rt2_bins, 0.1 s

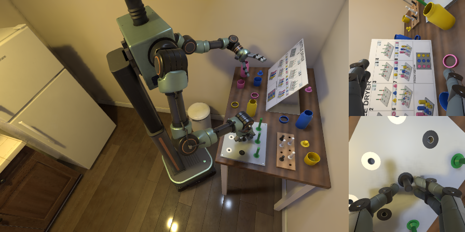R 347 -361 44, 16 6 -99, 98 -13 15, 26, tips 0 -23 145, 12 21 147, -12 20 146. L 640 -38 215, 16 -88 -44, -35 36 -86, 126, tips 0 75 145, 12 -74 147, -12 -74 147. Base. Camera -36 -755 994, 7 63 -77, 90 -37 -23

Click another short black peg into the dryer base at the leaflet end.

0 128 128 134 128 128 128 202 128 128 128 128 128 128 128 129 128 128 128 128 128 128 128 0 128 128 128 128 128 128 128 128 128 128 128 128
